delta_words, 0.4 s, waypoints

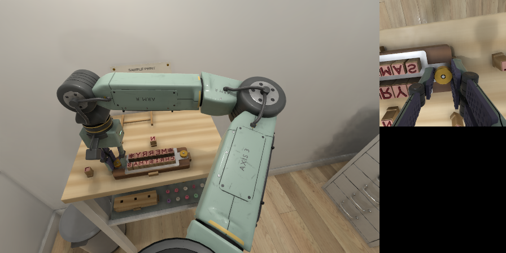R -222 432 307, 0 100 0, -100 0 -7, 24. Base. Camera 474, 0 68 73, 100 0 0

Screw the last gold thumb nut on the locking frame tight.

R tipnear 1 cw 45 close 3 B500500500
